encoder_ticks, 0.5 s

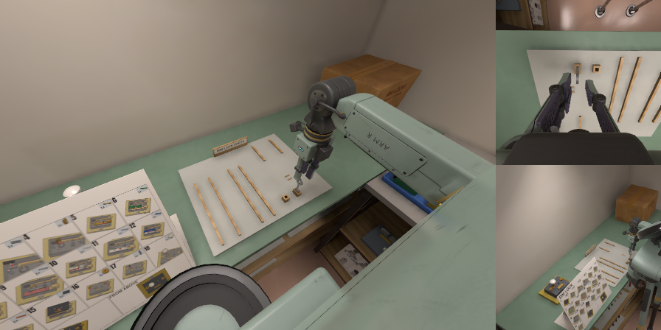R joints 120 104 -77 117 -72 94 -1, 442 -358 118, 1 0 -100, 0 100 0, 25. Torso joints 612. Base. Head -30 48. Camera 224 -39 540, 58 -34 -74, -50 -87 0
3412,3230,1166,3375,1231,3120,2035,25,612,0,0,2048,1706,2593

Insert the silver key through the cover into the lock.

3405,3220,1139,3382,1208,3107,2041,20,612,0,0,2048,1707,2593
